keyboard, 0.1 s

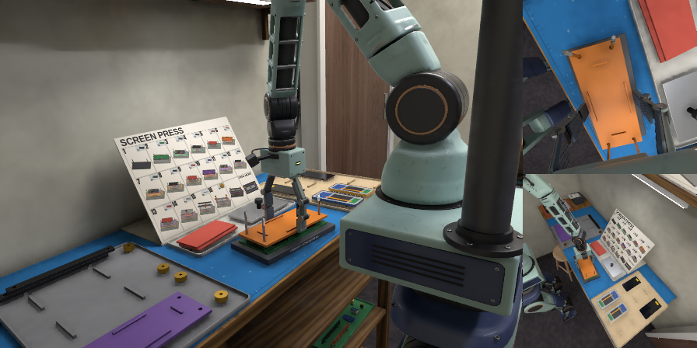R 38 374 880, 0 100 0, -69 -1 72, 95. Base. Camera 430, -1 28 96, 100 5 0

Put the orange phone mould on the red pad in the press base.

> z14
